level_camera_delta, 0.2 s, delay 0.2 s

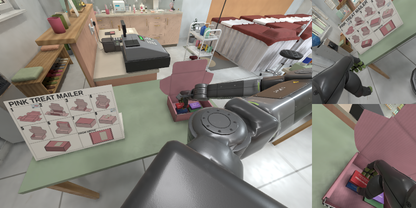R 178 543 512, -1 100 3, -23 -3 97, 35, tips 15 19 124, 21 70 125, 4 70 125, -12 70 122, -27 66 110. L -423 448 -55, 0 100 0, 33 0 -94, 61, tips 15 -9 124, 21 -85 126, 4 -85 126, -13 -85 121, -28 -88 109. Base. Head -54 46. Camera 610, 1 73 69, 100 -2 0

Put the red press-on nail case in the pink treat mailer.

R499533499500501500485t500512498i500494499m500496499r499498500l500501500 L500500500500500500501t500500500i500500500m500500500r500500500l500500500 B500500500 E501500
